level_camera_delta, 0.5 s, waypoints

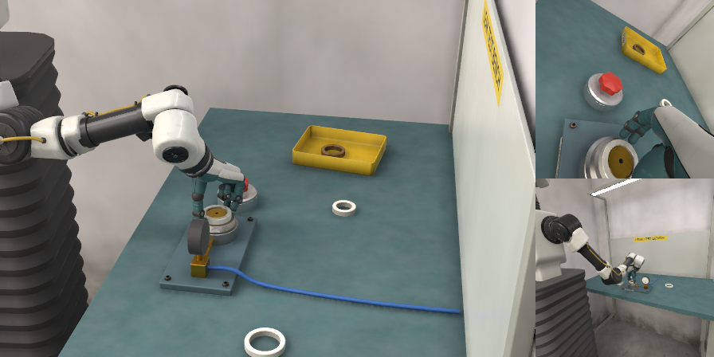R -98 762 1274, 0 100 0, 66 0 75, 63, tips 16 7 125, 23 85 125, 6 85 125, -10 42 57, -22 41 52. Base. Camera 1679, 0 48 88, 100 0 0

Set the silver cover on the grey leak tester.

R507465532500489500505t499498500i500503500m500502500r500498508l501498505 B500500500
